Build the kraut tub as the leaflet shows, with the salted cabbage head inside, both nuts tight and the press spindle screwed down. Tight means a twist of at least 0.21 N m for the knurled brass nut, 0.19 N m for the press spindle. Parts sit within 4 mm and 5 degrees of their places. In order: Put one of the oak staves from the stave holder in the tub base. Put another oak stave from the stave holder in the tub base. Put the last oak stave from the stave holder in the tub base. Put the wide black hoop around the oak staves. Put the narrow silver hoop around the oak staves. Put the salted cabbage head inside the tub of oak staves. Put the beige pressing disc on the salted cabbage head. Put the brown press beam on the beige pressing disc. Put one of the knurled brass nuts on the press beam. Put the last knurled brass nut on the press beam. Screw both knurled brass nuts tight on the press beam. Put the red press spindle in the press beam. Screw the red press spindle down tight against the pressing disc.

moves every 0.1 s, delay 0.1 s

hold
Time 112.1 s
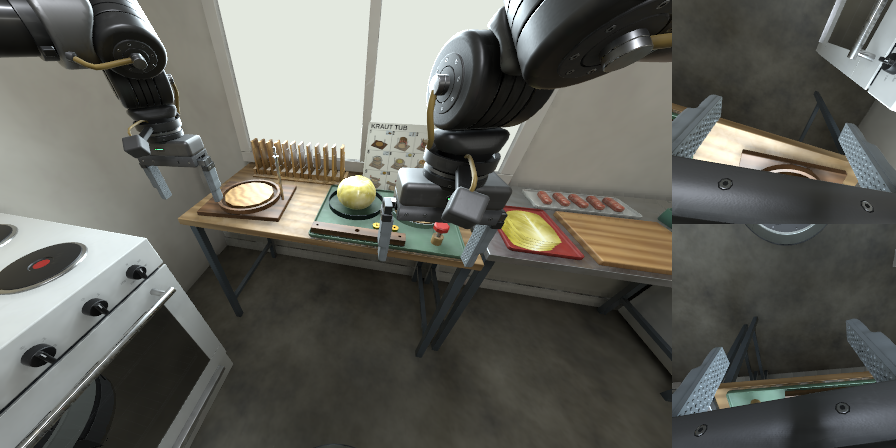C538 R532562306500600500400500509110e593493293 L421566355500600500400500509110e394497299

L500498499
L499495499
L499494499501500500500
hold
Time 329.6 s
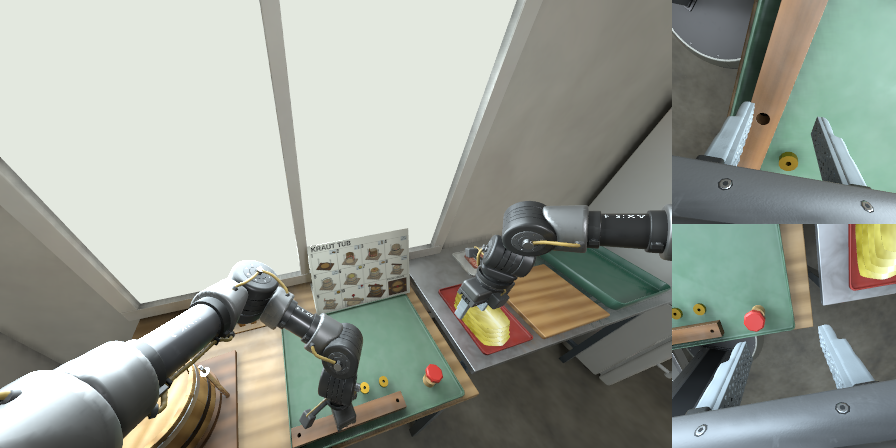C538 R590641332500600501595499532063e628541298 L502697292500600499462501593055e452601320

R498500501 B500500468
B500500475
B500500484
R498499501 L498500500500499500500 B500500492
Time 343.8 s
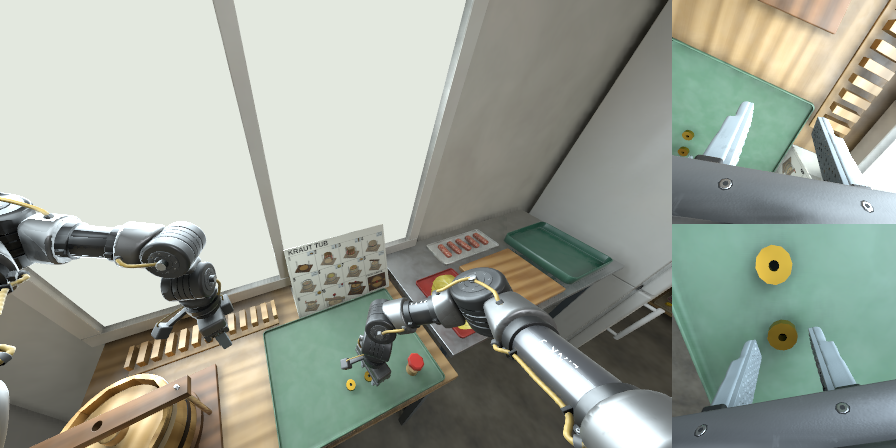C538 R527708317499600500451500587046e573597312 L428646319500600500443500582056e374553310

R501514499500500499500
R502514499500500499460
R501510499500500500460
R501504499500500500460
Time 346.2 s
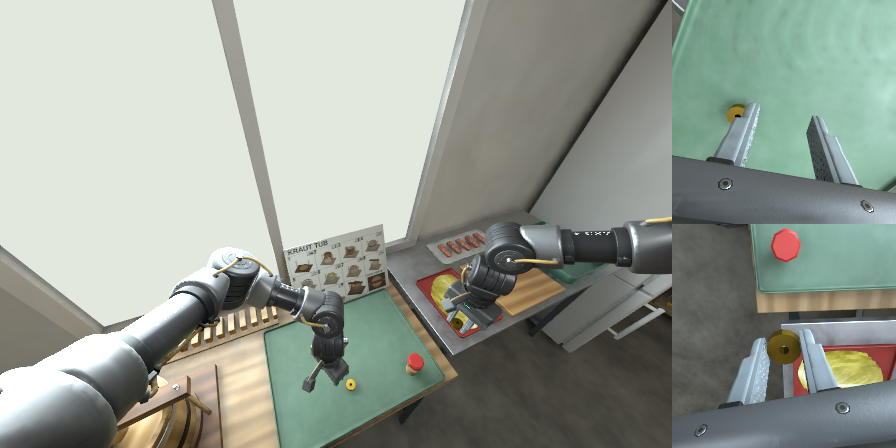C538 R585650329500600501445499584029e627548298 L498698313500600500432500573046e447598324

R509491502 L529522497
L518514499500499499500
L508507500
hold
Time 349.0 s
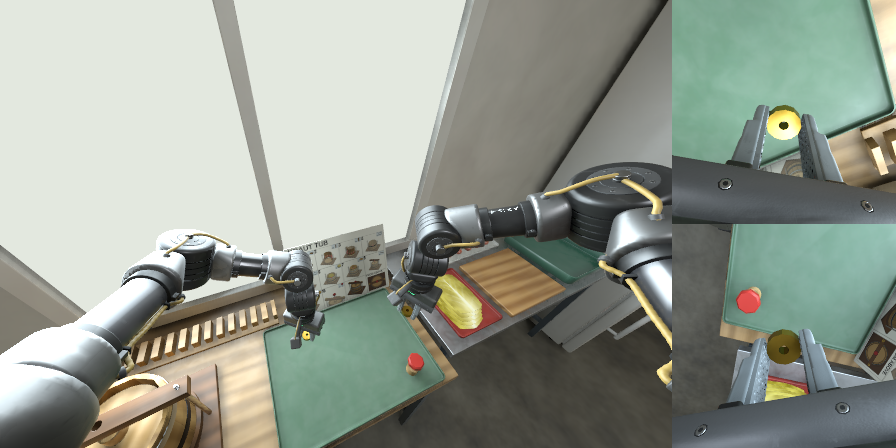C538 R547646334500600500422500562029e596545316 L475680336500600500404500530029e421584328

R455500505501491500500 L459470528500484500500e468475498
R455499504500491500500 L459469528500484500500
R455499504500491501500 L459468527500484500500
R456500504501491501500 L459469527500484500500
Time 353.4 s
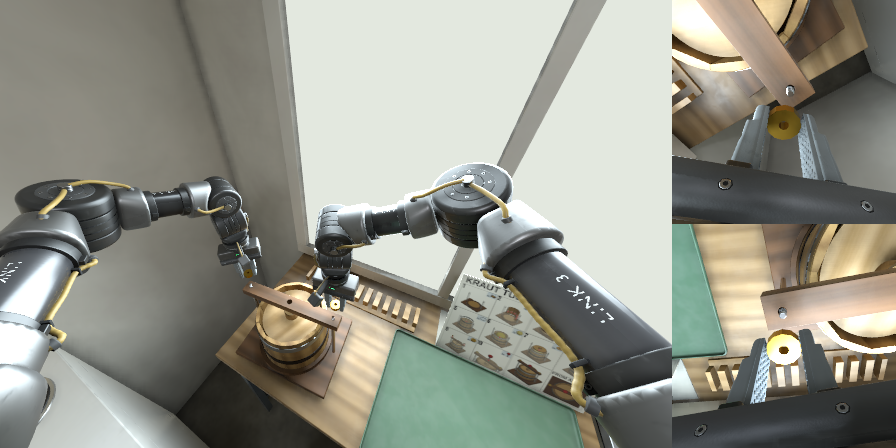C538 R500646339500600500406500533029e551548320 L429646367500600500405500468029e393555323

R498507497 L499507497500498500500
R498507498 L498506497
L499504498
hold
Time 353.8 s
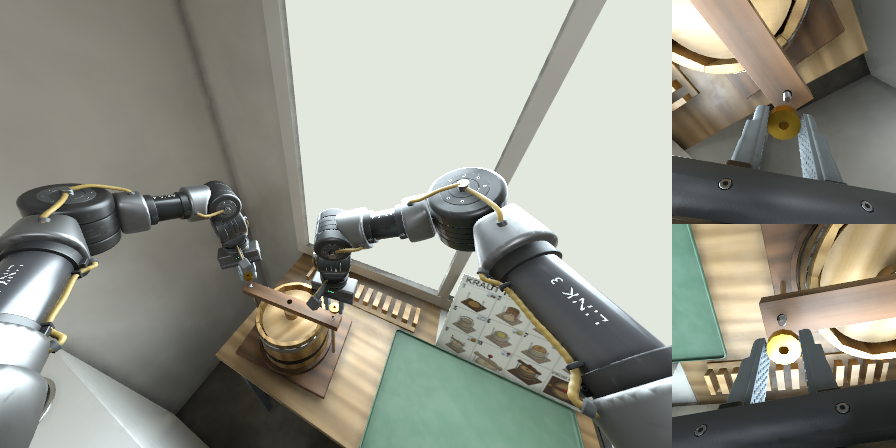C538 R499649338500600500406500533029e550550320 L429649366500600500406500466029e392557323

hold
hold
hold
R499501497500499500500 L501500497500497500500
R498503494500497500500 L501502495500494500500
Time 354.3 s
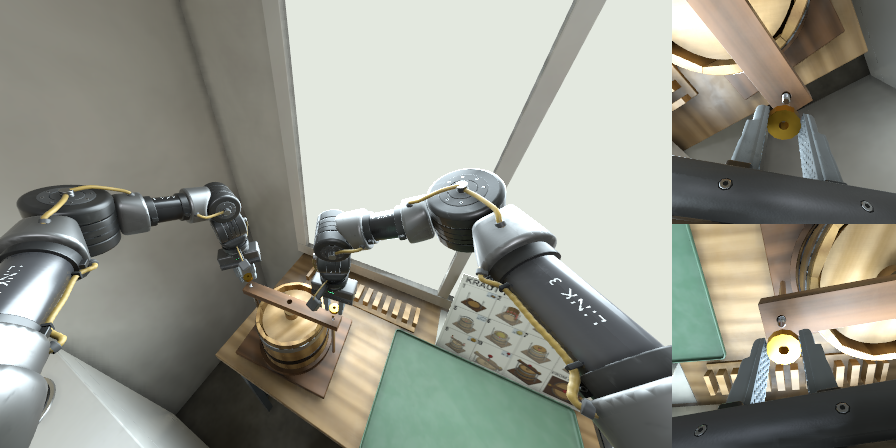C538 R499649338500600500406500533029e550550320 L429649366500600500406500466029e392557323

R498505492500496500500 L502504494500493500500
R498505493500497500500 L502505495500494500500
R499505495500498500500 L502505496500496500500
R500505498 L501504499
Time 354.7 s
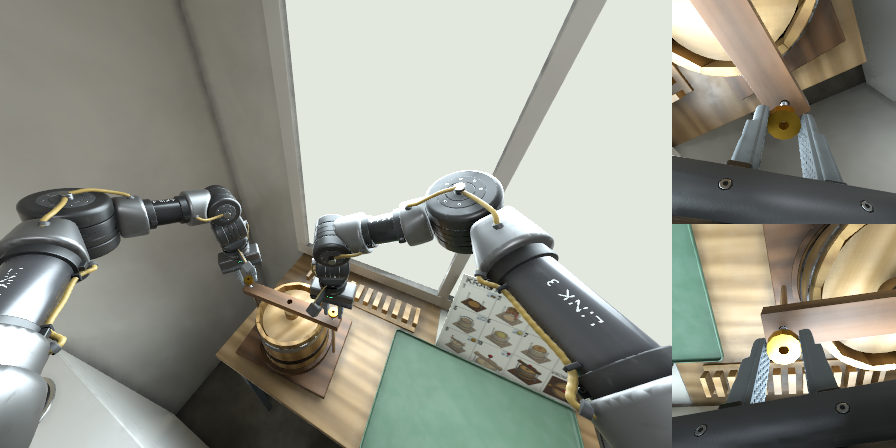C538 R498651335500600500404500529029e550551320 L430651364500600500409500458029e392559323

R500505500 L501504500
R500505500 L501505500
R500504500 L500505499
R500504499 L500504499
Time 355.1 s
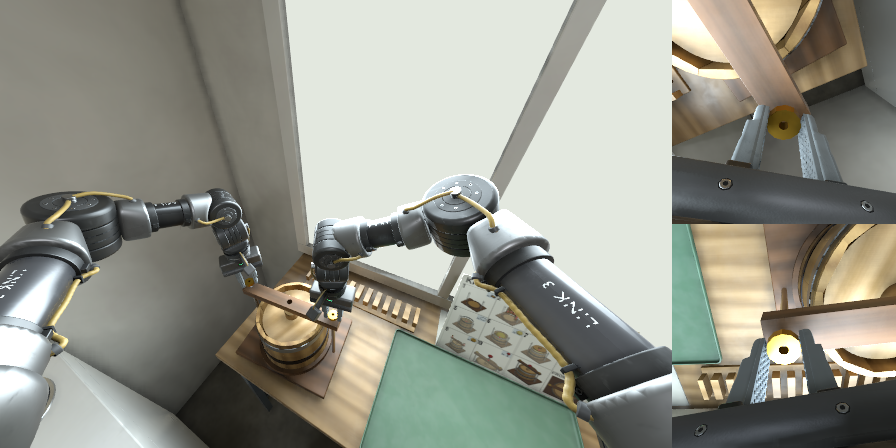C538 R498653335500600500404500528029e549553320 L430653363500600500410500457029e392560323

hold
hold
hold
R500502499499524500500 L500502500500525500500
R500502499499549500500 L500502500500550500500e503491502
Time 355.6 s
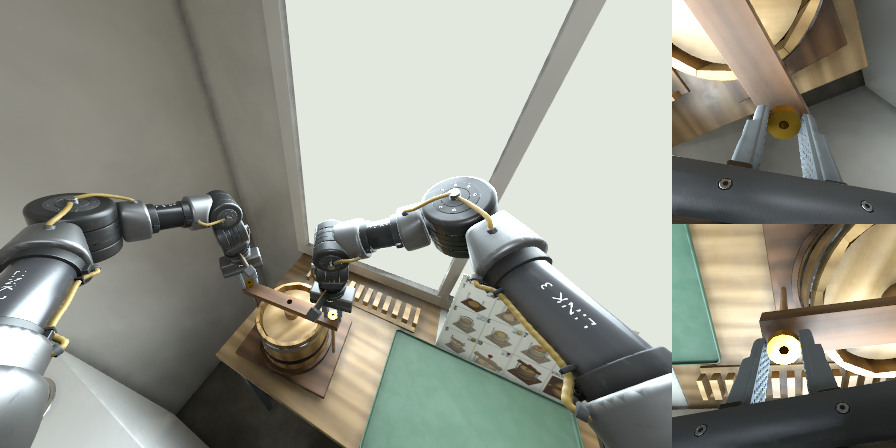C538 R498654335500600501404500528029e549553320 L430654363500600500410500457028e392561323

R500502499499559501500 L500502500500560500500
R500502500499561501500 L500502500500561500500
R500502500500561500500e502509500 L500502500500561500500e504489503
R500502501500561500500 L500502500500562500500
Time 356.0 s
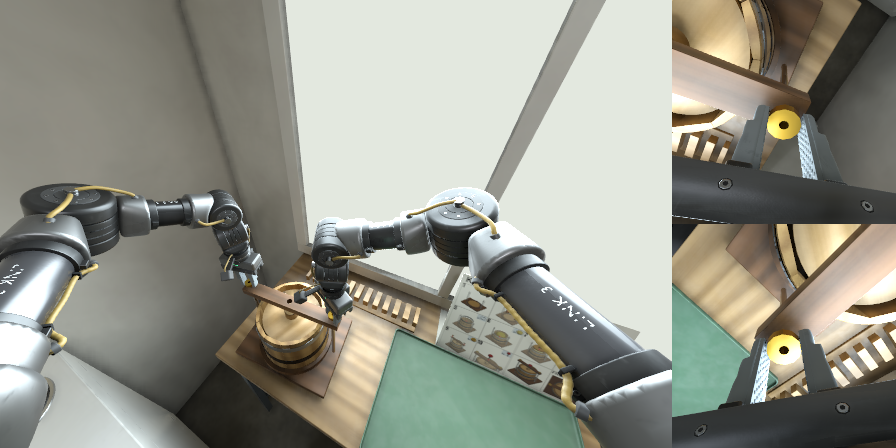C538 R498654335500600500451500587029e551559321 L430653363500600500406500533028e393557323

R500502501500560500500e499502500 L500502500500561500500
R500502501500561500500e498498500 L500502500500561500500
R501502501500560500500e501502500 L500502500500561500500
R501502501500560500500e502502500 L499502500500561500500e502496501
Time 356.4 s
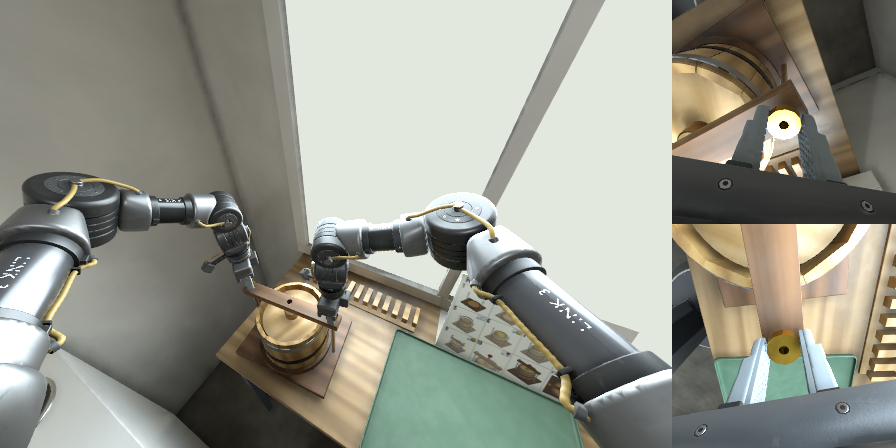C538 R498654336500600500538500593029e551560321 L430654364500600500468500595028e395552325

R502502501500561500500e502502500 L499502500500561500500
R502502501500561500500e502502500 L499502500500561500500e500501500
R502502501500561500500e501499500 L499502500500562501500e499504500
R502502501500561500500e502502500 L499502500500561501500
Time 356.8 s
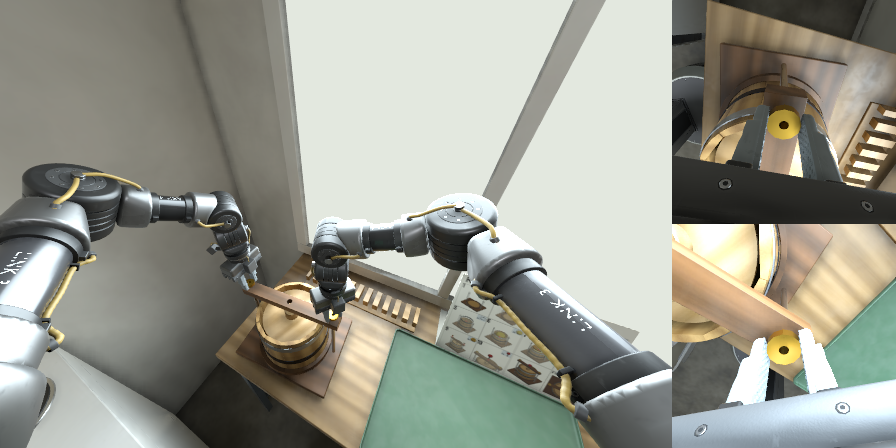C538 R498654336500600500596500530029e552561321 L430654364501600500554500584028e396550325

R503502501500561500500e502502500 L499502500500561500500e499502499
R503502500500561500500e502498500 L499502500500561500500
R503502500500560500500e501500500 L499502500500560500500e501503499
R503502500500561499500e501501500 L499502500500561501500e500504501
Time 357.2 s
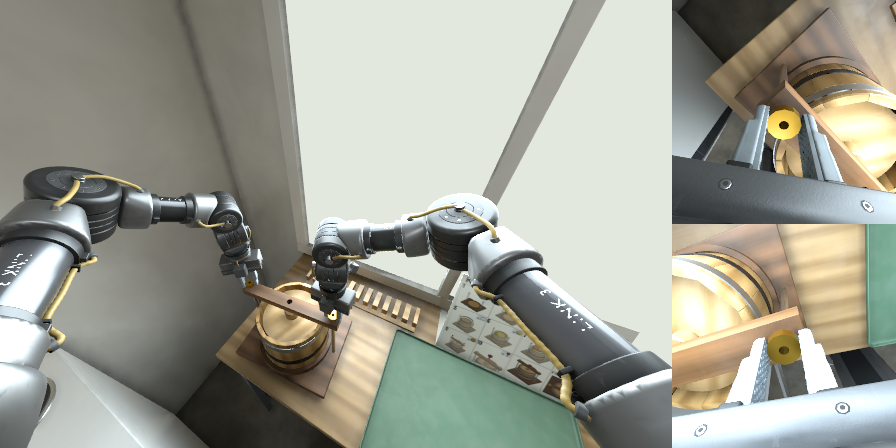C538 R498654336500600500583500445029e552561321 L430654364500600500599500511028e396550325

R503502499500561499500e500502500 L499502500500561501500
R503502499500561500500e501502500 L499502500500561500500e500502499
R503502499499560500500e500500501 L499502500500561500500
R502502498499561500500e500502500 L499502500500561500500e499503499
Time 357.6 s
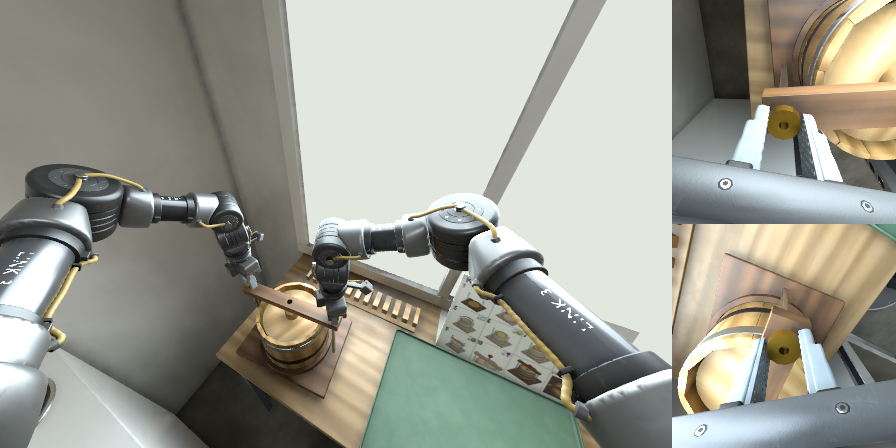C538 R498654335499600501510501400029e552561321 L430654364500600500571500429028e396551325

R502502498499560499500e498502500 L500502500500560500500
R502502498499561500500e500505500 L500502500500561500500e499502499
R501502498499560500500e500503500 L500502500501561500500
R501501498499557500500 L500501500501557500500
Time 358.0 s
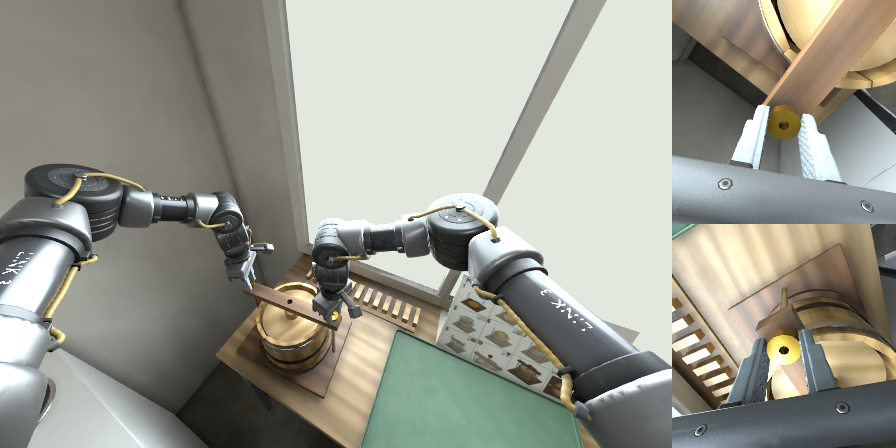C538 R498654335500600501437500422029e553561321 L430654363500600500501500400028e396550325

R501499498499536500500 L500499500500537500500
R501497498499514500500e501499500 L500497500
hold
L500496500
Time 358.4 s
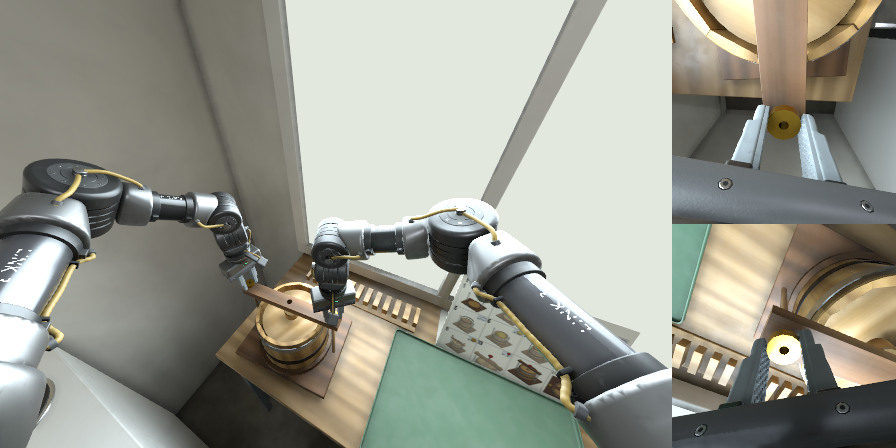C538 R498654335500600501403500476029e553563320 L430654363501600500439500421028e397548324

L500496500501500501500
hold
hold
R501498498 L500498501
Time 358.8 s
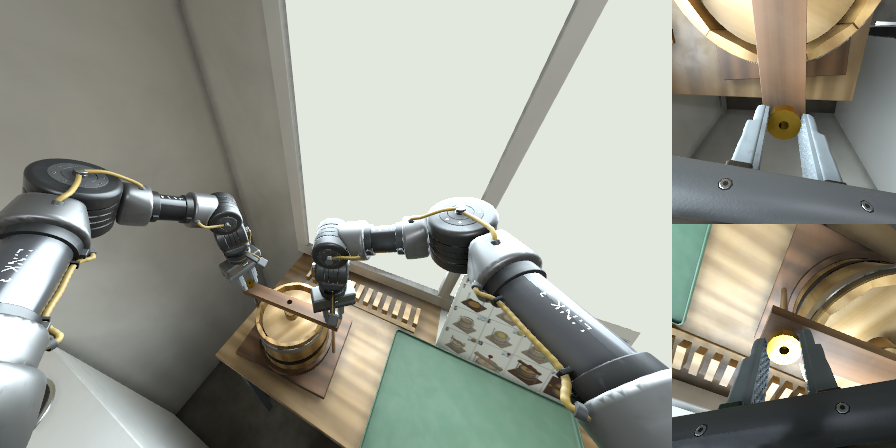C538 R498655335500600501403500477029e553562320 L430654363500600500439500421028e397548324

R501499498499500500515 L500499501500500500514
R501499498499500500511 L500499501501500500512
hold
hold
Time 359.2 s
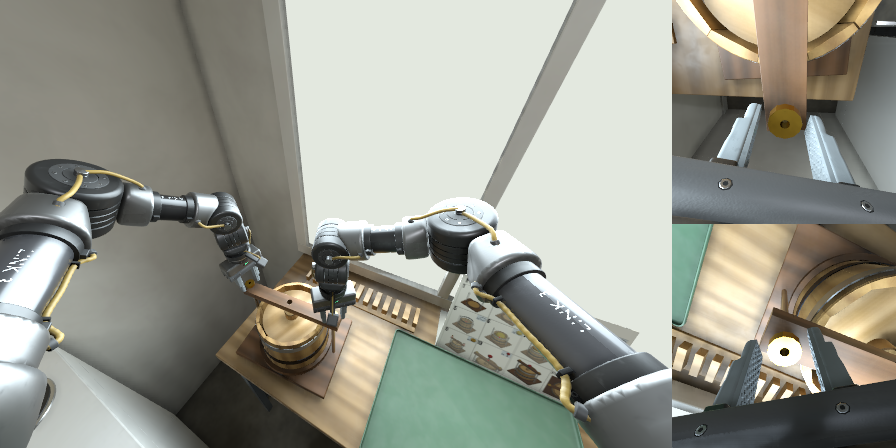C538 R498655335500600500403500477043e552563321 L430654364500600501438501421040e397548325

R500500501500496500500 L500500499500495500500
R500499501500475500500 L500499499499475500500
R500498501500453500500 L499499499499454500500
R500498501500443500500e494482500 L499499500500444500500
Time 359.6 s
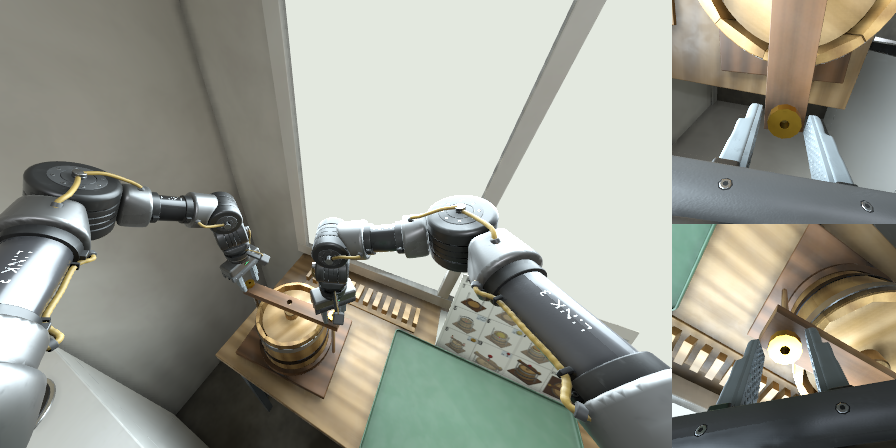C538 R498654335500600500411500454040e552562321 L430654363500600500459500409040e397549325

R500499500500441500500 L500500500500441500500
R500499500500441500500 L500499500500441500500
R500499500500441500500e492484498 L500499500500441500500
R501500500500441500500 L501500500500441501500
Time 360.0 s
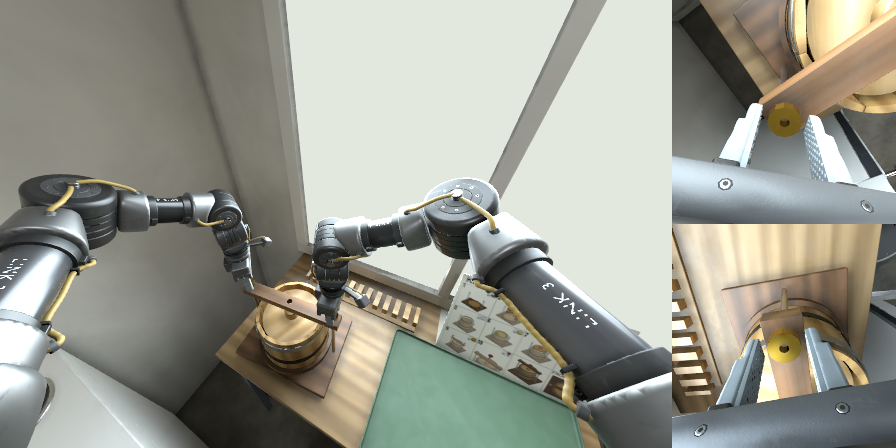C538 R498653335500600500478500402040e550554321 L430653363500600500543500410040e394554324

R501500500500440500500 L501501499500441500500
R500500500500441500500e497492499 L500500499500442500500
R500499500500440500500e500499500 L500500500500441500500
R500500499500440500500e502502501 L500500500500441501500e500504500
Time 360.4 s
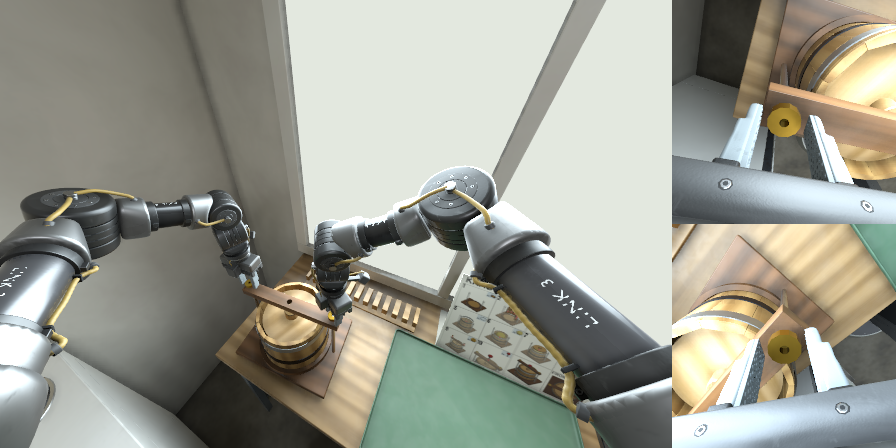C538 R498654336500600500561500421040e547549320 L430653363500600500597500475040e392559323

R501500500500441500500e501500500 L500500500500441500500e500500500
R501500500500441500500e500499500 L501499500500441500500
R500500499500440500500e501501500 L501500499500441500500e500500499
R499500499500440500500e500500500 L500500499500441500500
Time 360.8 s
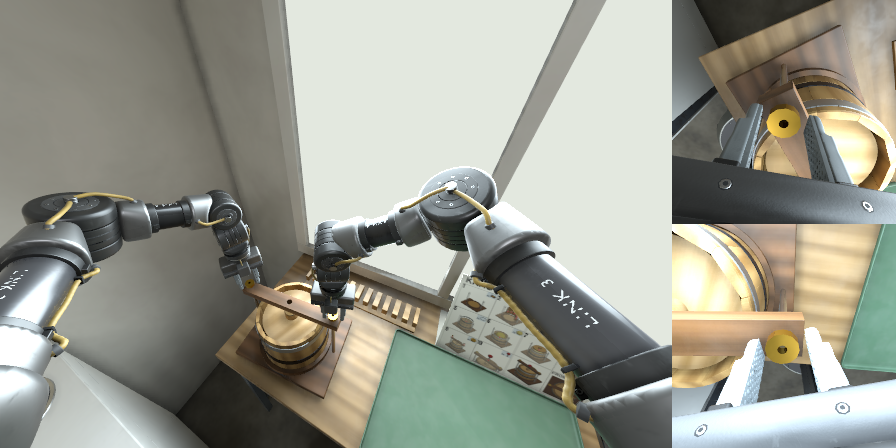C538 R498654335500600500600500496040e547549320 L430653363500600500582500558040e392561323

R500500500500441500500e500499500 L500500500500441500500e501497501
R500499500500441500500e500499500 L500500500500441500500
R500500500500441500500e501502500 L501499500500441500500e501498500
R500500500500440500500e500501500 L500500499500440500500
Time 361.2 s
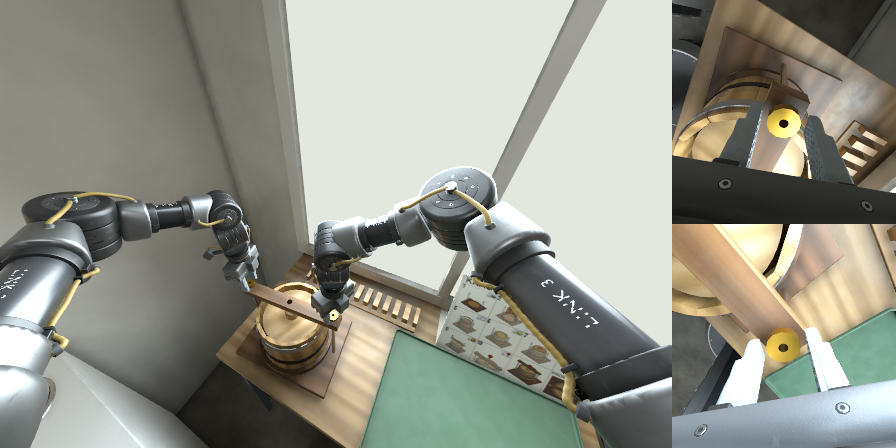C538 R498654335500600500567500574040e547549320 L430654363500600500509500600040e392560323

R501500500500440500500e500500500 L500499500500440500500e500498500
R500500500500440500500e501501500 L500500500499441500500e502499500
R500500500500441500500e500500500 L500499500500442500500e500501500
R501500500500441500500e500499500 L500500500500441500500e499500499
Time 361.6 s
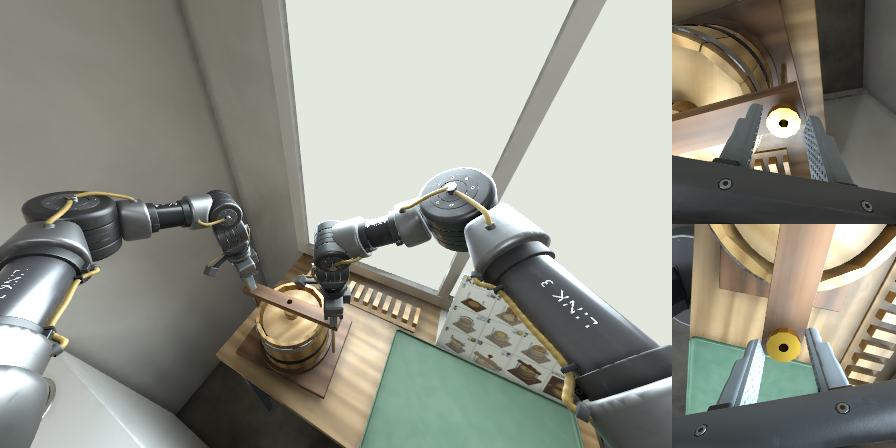C538 R498654335500600500485500599040e547550320 L430653363500600500429500571040e392560323

R500500499500440500500e500500500 L500500500500441500500
R500500499500440500500 L500500500500441500500
R500500500500445500460 L500500499500445500460
R500499500500465500500 L500500499500464500500
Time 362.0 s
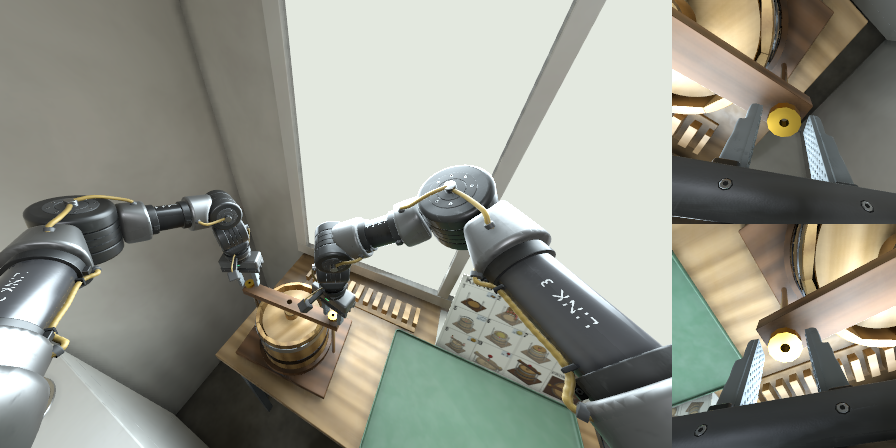C538 R498654335500600500415500553040e547549320 L429653363500600500400500492040e391562322

R500499500500487500500
hold
L500500500500500500500
hold
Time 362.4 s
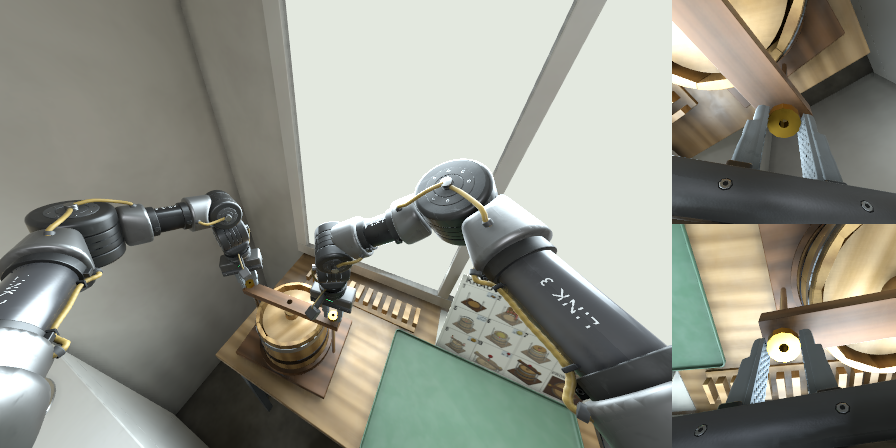C538 R498654335500600500406500533029e545546319 L430654363500600500404500471028e391564322

R501500500500504500500 L500500500500504500500
R501500500500525500500 L500500500500525500500e501493501
R501500500500547500500 L500500500500548500500
R501500500499558500500 L500500500500559500500
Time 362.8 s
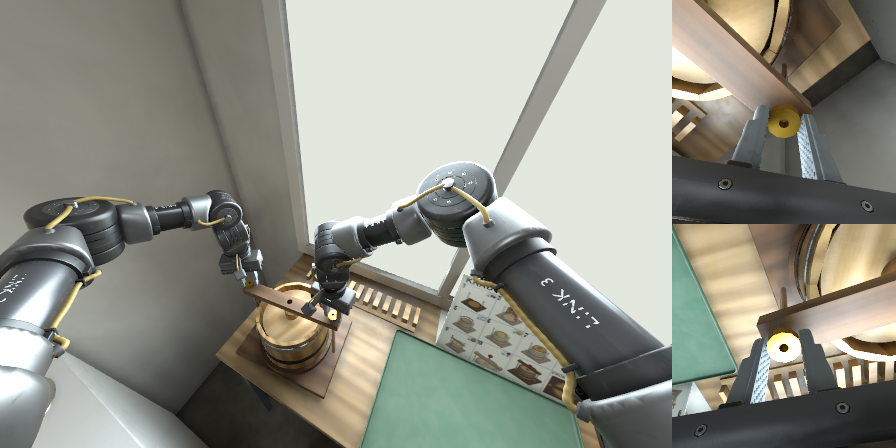C538 R498654335500600501417500555029e546547319 L430653363500600500400500494028e391563322

R501500500499561500500 L500500500500561500500e503489503
R501500500500561500500 L500500500500560500500
R501500500500561500500 L500500500500560500500
R501500500500560500500 L500500500500560500500e503488503
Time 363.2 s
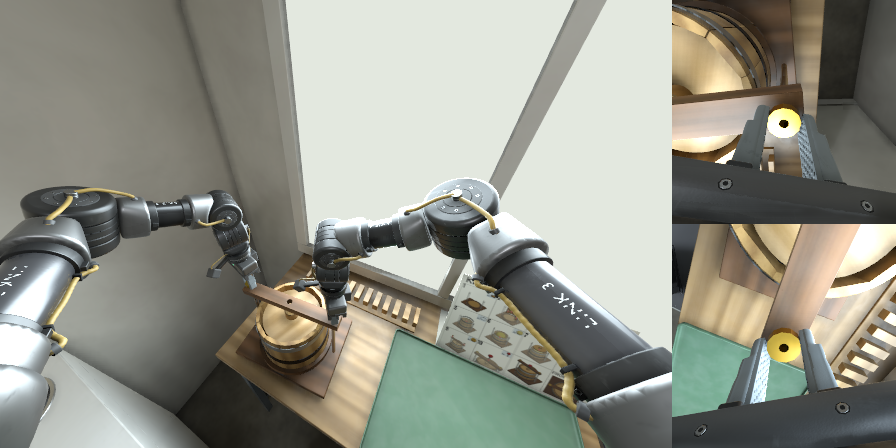C538 R498654335500600500490500600029e550554321 L430653363500600500433500574028e392558323

R500500500500561500500 L500500500500561500500
R501500500500561500500e502510501 L500500500500561500500
R501500500500560500500e499501501 L500499500500560500500
R501500500500560500500e499501501 L500500500500561500500
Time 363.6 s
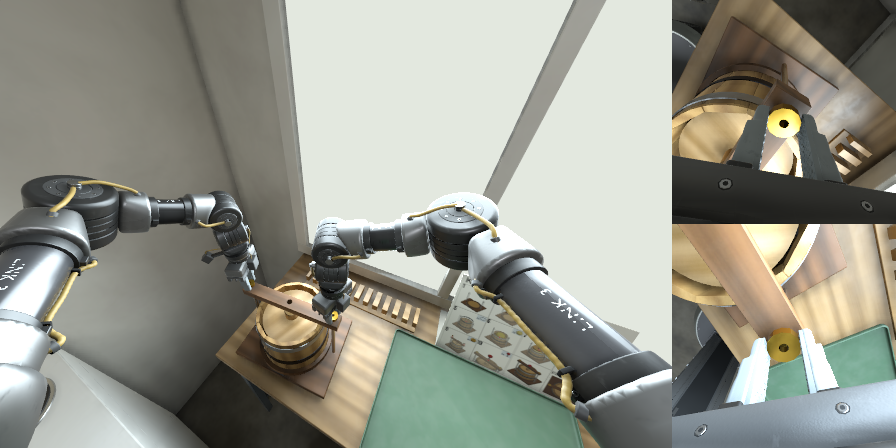C538 R498654335500600500572500570029e552560321 L430654363500600500516500599028e394554324

R501500500500560500500e500500500 L500500500500560500500e503494501
R501500500500560500500e500500500 L500500500500560500500
R501500500500561500500e500500500 L499500500500561500500e501500500
R501500500500560500500e498498501 L499500500501560500500
